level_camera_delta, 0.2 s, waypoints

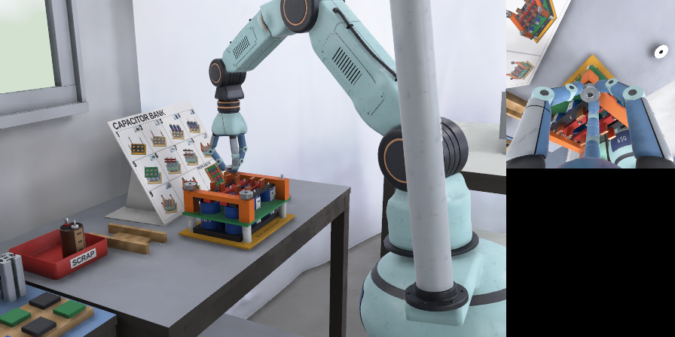R -69 364 1368, 0 100 -1, 97 0 -26, 23, tips 0 -20 146, 18 6 145, -13 14 146. Base. Camera 493, -1 26 97, 100 2 0

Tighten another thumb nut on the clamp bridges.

R498499500500500500485t500511496i483496493m512487492 B500500500
